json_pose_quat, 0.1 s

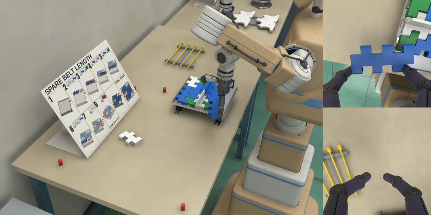R 441 -308 1002, 0 0 -100, -98 18 0, 24, tips 0 -21 146, 0 20 146. L 251 210 974, 0 1 -100, 32 -95 0, 91, tips 0 55 146, 0 -52 147. Base. Camera -63 1286 1830, 37 -70 -61, -88 -47 0
{"right": {"position": [0.441, -0.308, 1.002], "rotation": [0.001, 0.641, -0.767, -0.002], "gripper": 0.024, "thumb": [0.000, -0.021, 0.146], "index": [0.000, 0.020, 0.146]}, "left": {"position": [0.251, 0.210, 0.974], "rotation": [0.003, -0.987, -0.160, -0.002], "gripper": 0.091, "thumb": [0.000, 0.055, 0.146], "index": [0.000, -0.052, 0.147]}, "base": [0.000, 0.000, 0.000]}

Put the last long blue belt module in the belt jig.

{"right": {"position": [0.441, -0.309, 1.002]}, "left": {"position": [0.254, 0.158, 0.976], "rotation": [0.001, -0.996, -0.087, 0.003], "gripper": 0.076, "thumb": [0.000, 0.032, 0.146], "index": [0.000, -0.020, 0.144]}}
